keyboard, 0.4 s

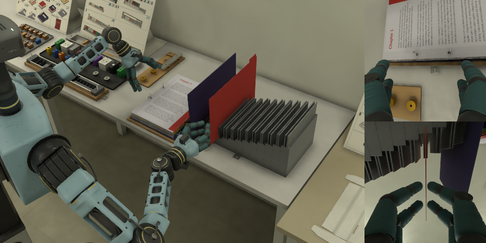R 3 1064 1130, 61 0 79, -79 0 61, 6, tips 18 -12 131, 19 11 131, -19 11 131, -19 -12 131. L -219 1115 1508, 53 84 -15, -60 24 -77, 112, tips 19 66 131, 19 -66 131, -19 -66 131, -19 66 131. Base. Camera 1211, -5 67 74, 100 7 0

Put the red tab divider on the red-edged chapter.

R> d10 r1 w13 x1
